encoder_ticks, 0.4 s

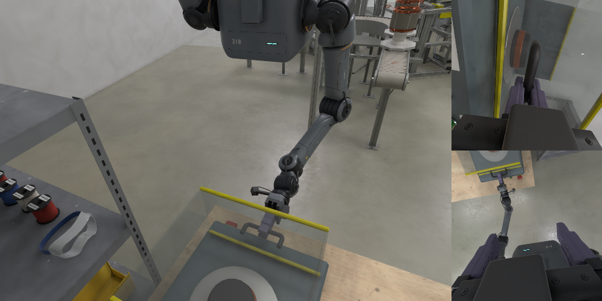R joints 157 2 -130 59 49 115 -87, 392 5 1809, 0 0 -100, 0 -100 0, 94. L joints -10 9 -24 78 26 17 104, 517 196 1050, 100 0 -6, 6 0 100, 14. Torso joints 730. Base. Camera 1025 413 1784, -68 -43 -60, -47 88 -10
3832,2068,569,2715,2604,3358,1062,94,1937,2151,1773,2933,2345,2246,3236,14,730,0,0,2048

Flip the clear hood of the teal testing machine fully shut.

3832,2068,569,2716,2604,3358,1062,94,1934,2149,1774,2941,2347,2233,3232,30,730,0,0,2048
